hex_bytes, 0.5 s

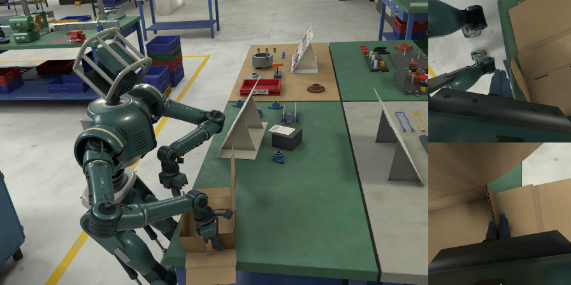R -58 969 1088, 30 95 0, -1 0 -100, 2. L -227 957 1374, 7 100 0, 81 -6 -58, 0. Base. Camera 986, -4 46 89, 100 8 0

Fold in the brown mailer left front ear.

800800800800800800FFF9368F57E580F8048A9F40800800800
